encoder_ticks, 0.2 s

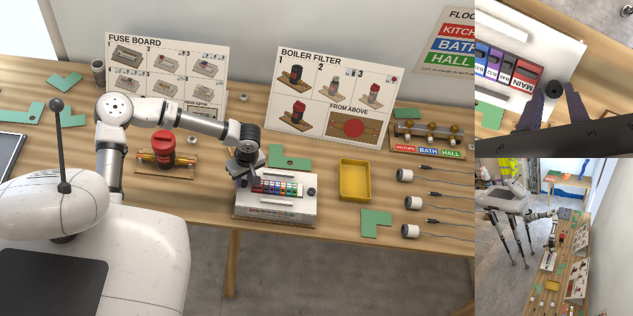R joints -15 109 104 107 74 72 -124, 633 -289 954, 0 0 -100, -61 79 0, 31. Torso joints 688. Base. Camera -156 -299 2237, 56 3 -83, 12 -99 5
1880,3294,3230,3261,2896,2863,632,31,688,0,0,2048

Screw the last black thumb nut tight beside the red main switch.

1893,3316,3268,3261,2880,2825,296,31,688,0,0,2048
